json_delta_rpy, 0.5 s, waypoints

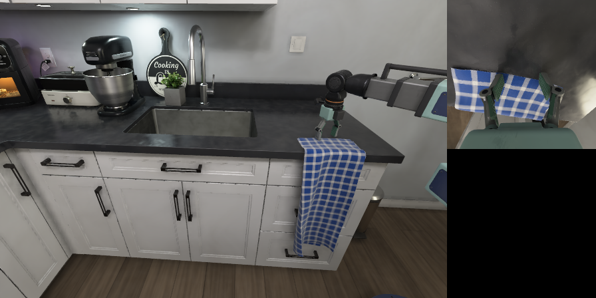R 476 373 929, 6 -6 -100, 35 -93 8, 68. Base. Camera -342 764 1314, 87 5 -50, 6 -100 1

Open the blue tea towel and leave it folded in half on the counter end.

{"arm": {"position": {"x": -10.2, "y": -3.6, "z": 3.2}, "rotation": {"roll": -7.1, "pitch": -2.9, "yaw": -15.9}}}
